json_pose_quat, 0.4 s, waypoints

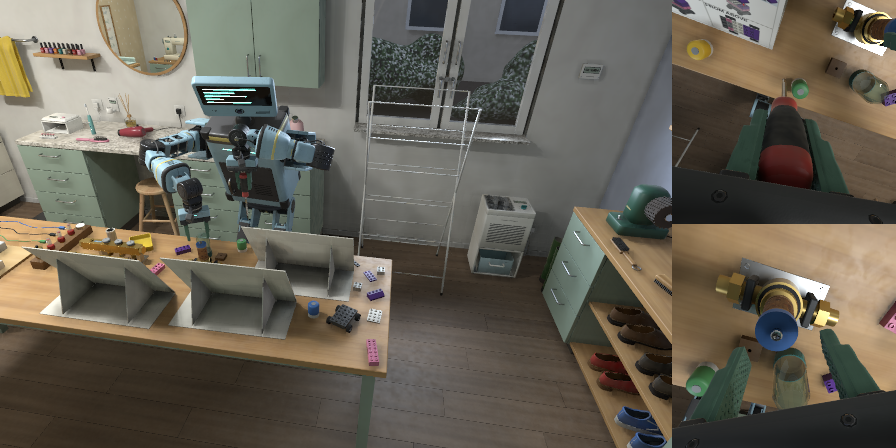R 542 -17 176, 0 0 -100, 57 -82 0, 60. L 405 135 353, -1 0 -100, 20 -98 0, 29. Base. Camera 1727 797 1057, -84 -18 -52, -23 97 3
{"right": {"position": [0.542, -0.017, 0.176], "rotation": [0.001, -0.954, -0.301, -0.001], "gripper": 0.060}, "left": {"position": [0.405, 0.135, 0.353], "rotation": [0.001, -0.995, -0.102, 0.003], "gripper": 0.029}, "base": [0.000, 0.000, 0.000]}

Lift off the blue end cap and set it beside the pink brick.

{"right": {"position": [0.547, -0.010, 0.150], "rotation": [0.001, -0.954, -0.299, 0.001]}, "left": {"rotation": [0.001, -0.995, -0.103, 0.003], "gripper": 0.000}}
